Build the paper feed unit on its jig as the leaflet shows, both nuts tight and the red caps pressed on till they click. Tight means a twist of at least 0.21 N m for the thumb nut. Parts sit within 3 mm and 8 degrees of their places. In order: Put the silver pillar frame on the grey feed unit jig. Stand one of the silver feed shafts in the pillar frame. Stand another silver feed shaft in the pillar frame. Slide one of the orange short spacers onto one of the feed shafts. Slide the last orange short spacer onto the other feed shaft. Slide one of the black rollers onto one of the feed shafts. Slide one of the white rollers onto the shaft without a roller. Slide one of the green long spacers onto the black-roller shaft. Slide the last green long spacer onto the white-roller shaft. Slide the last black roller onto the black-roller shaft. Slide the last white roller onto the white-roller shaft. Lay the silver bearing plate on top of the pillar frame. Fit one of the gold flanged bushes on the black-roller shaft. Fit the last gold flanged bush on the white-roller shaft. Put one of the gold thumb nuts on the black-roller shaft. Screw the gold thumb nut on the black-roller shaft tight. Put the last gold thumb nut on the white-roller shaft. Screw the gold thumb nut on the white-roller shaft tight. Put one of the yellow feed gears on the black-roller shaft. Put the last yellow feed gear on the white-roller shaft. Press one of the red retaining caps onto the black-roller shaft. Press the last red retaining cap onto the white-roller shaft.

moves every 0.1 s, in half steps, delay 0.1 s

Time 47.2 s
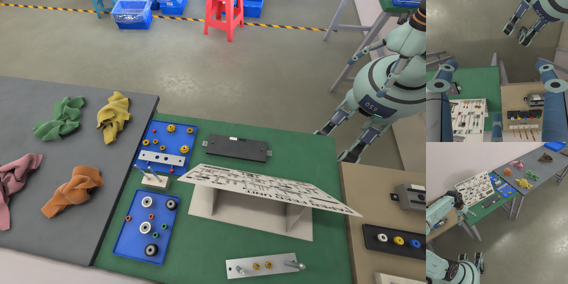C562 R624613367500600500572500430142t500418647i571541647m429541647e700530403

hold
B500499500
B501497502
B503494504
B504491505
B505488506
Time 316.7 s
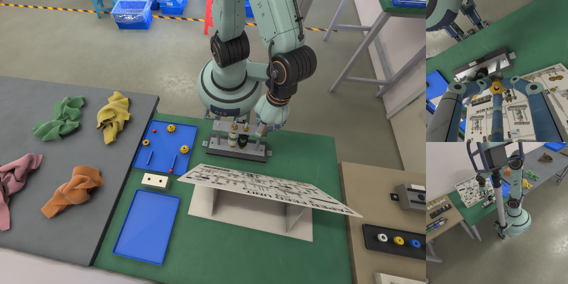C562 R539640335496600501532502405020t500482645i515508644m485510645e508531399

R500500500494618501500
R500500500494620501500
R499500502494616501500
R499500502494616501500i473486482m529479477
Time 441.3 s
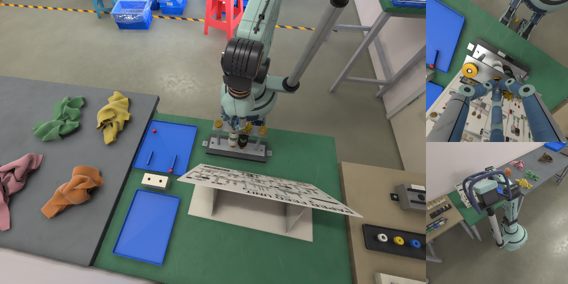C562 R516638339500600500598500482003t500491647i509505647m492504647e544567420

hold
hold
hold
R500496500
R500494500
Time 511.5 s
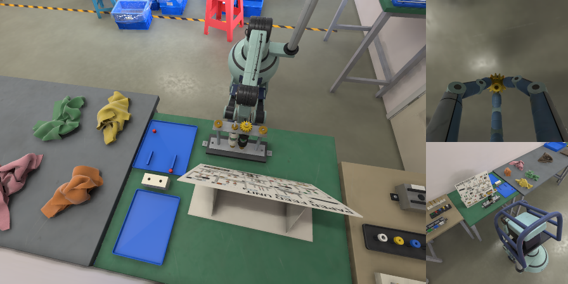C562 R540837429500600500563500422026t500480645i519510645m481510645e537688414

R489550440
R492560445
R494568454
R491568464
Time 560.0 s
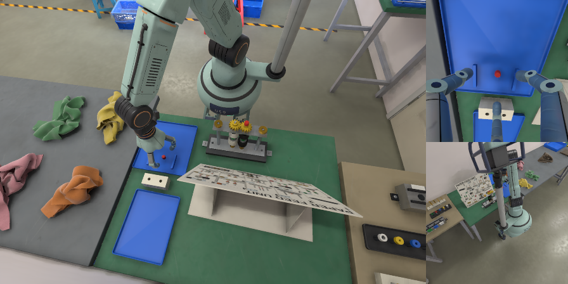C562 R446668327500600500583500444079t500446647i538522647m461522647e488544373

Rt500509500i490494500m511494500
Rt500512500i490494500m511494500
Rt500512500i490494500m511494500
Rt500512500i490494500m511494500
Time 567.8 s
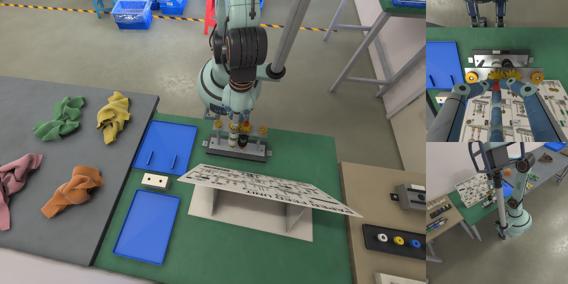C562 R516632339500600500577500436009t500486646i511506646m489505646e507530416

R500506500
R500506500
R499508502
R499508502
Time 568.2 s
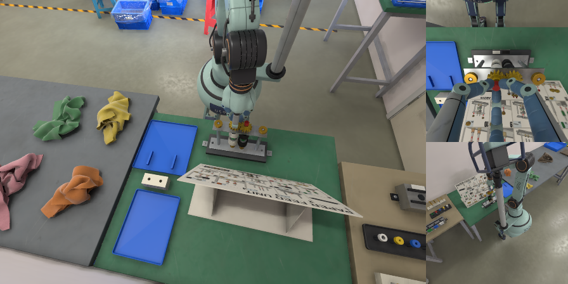C562 R516633339500600500577500436009t500486646i511506646m489505646e507530415

R500508500
R501510498
R503510500
hold
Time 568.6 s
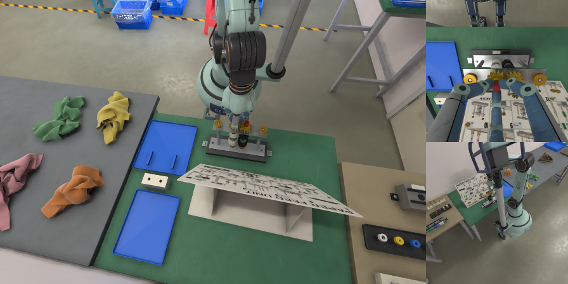C562 R516634339500600500577500436009t500486646i511506646m489505646e507530415

hold
R500510500
hold
hold
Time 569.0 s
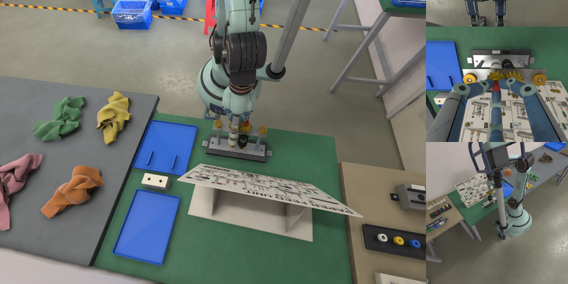C562 R516634338500600500577500436009t500486646i511506646m489505646e507530414

R502502501
R500496503
R500492500
R500488500
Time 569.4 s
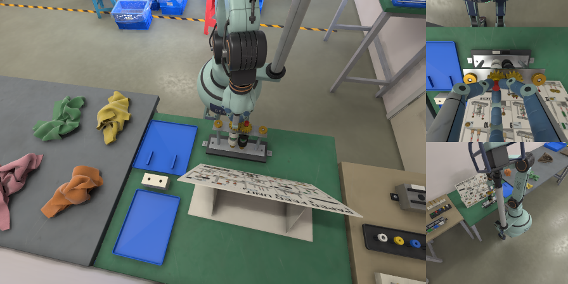C562 R516634339500600500577500436010t500486646i511506646m489505646e507530415

R500490500
hold
hold
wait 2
R500502500
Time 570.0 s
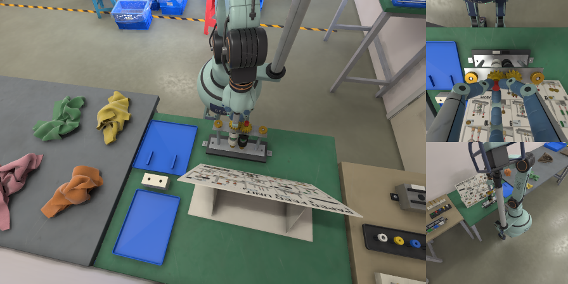C562 R516632339500600500577500436010t500486646i511506646m489505646e507530416

R501506498
R501510498t500511495i489493493m512493493
R500510500t500508496i492494495m509495495
Rt500503499i497498499m503498499
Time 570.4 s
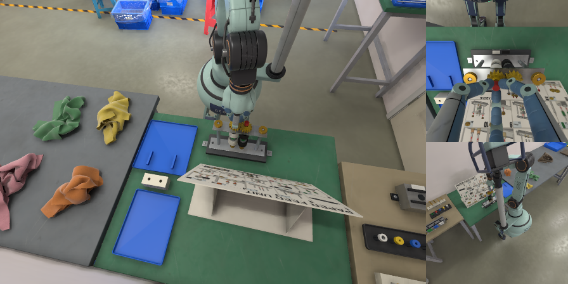C562 R516634338500600500577500436010t500485646i511505646m489505646e507530415

Rt500499500i501501500m499500500
Rt500497500i503502500m497501500
Rt500495500i504503500m496502500
Rt500493500i507504500m493505500
R500500500t500496500i505503500
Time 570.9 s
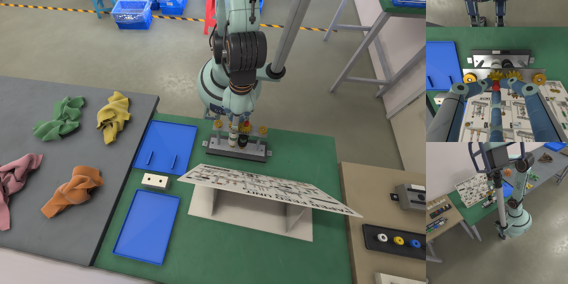C562 R516634338500600500577500436015t500482646i513507646m487506647e507530414

Rt500499500m497503500
Ri501501500
hold
hold
R500478500
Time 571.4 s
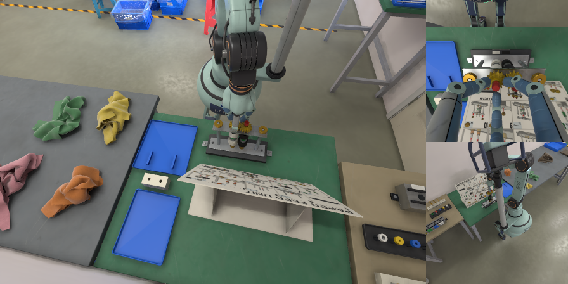C562 R516634338500600500577500436026t500479646i518510646m482510647e507530414

R501456506t500494500i506503500m495503500
R503452530t500483500i515509500m485509500
R508462555
R510476559t500489500
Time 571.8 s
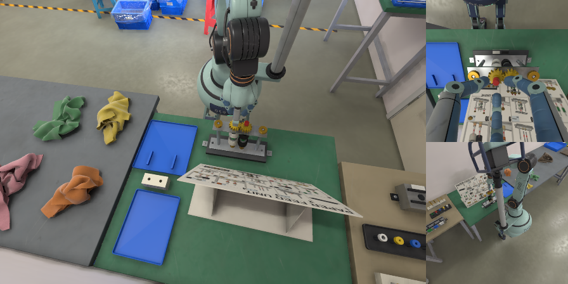C562 R516627341500600500577500436037t500473646i523513647m477513647e507530421

R508490547
R505498528m499501500
hold
hold
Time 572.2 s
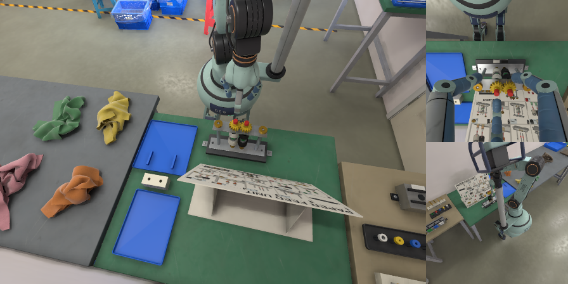C562 R518623351500600499577500436060t500462646i533519647m467519647e504531432

hold
R500480500
R500458500
R499442502
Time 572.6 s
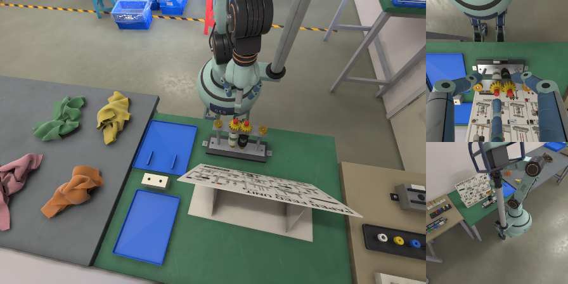C562 R518622351500600500577500436060t500462646i533519647m467519647e504531433

R499432502
R500440500
R501458498
R501480498
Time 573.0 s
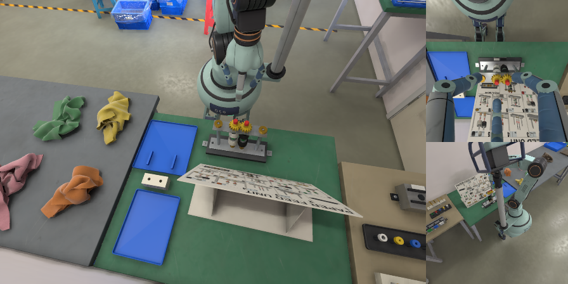C562 R518609352500600500577500436060t500462646i533519647m467519647e502532436

hold
R500500500
hold
hold
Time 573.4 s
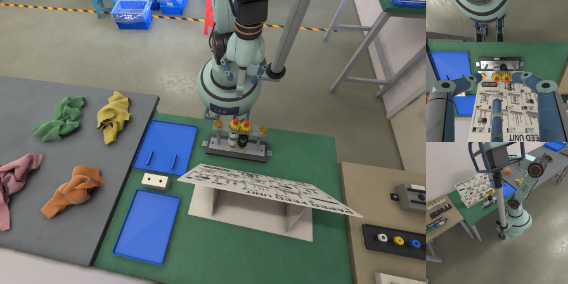C562 R518606351500600500577500436060t500462646i533519647m467519647e502532436

hold
hold
hold
hold
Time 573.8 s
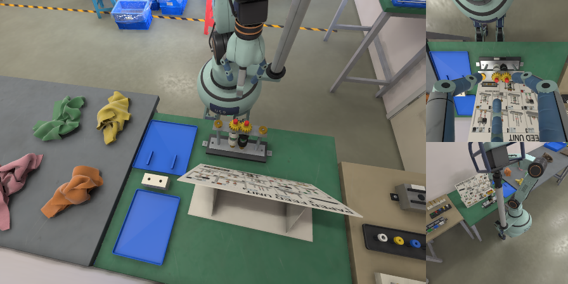C562 R518606351500600500577500436060t500462646i533519647m467519647e502532436

hold
hold
hold
hold
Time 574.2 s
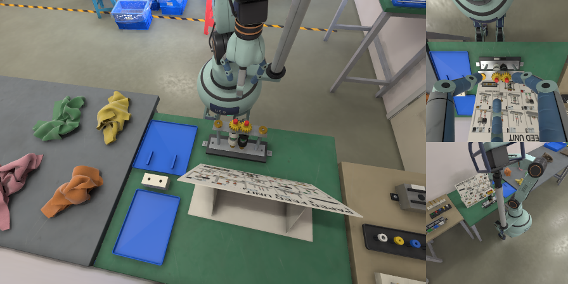C562 R518606351500600500577500436060t500462646i533519647m467519647e502532436

done
